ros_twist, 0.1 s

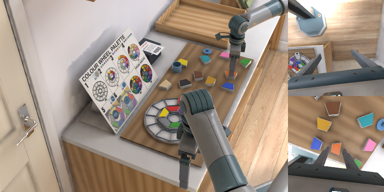R 442 -386 55, 0 0 -100, 18 -98 0, 57. L 404 446 334, 0 0 -100, 0 100 0, 128. Base. Camera 236 1160 1302, 29 -67 -68, -93 -38 -3

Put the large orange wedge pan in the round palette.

right_twist: {linear: {x: -0.001, y: 0.006, z: -0.067}, angular: {x: 0.00, y: 0.00, z: 0.00}}
right_gripper: {position: 0.057}
left_twist: {linear: {x: 0.000, y: 0.000, z: 0.000}, angular: {x: 0.00, y: 0.00, z: 0.00}}
left_gripper: {position: 0.128}
cmd_vel: {linear: {x: 0.000, y: 0.000}, angular: {z: 0.00}}
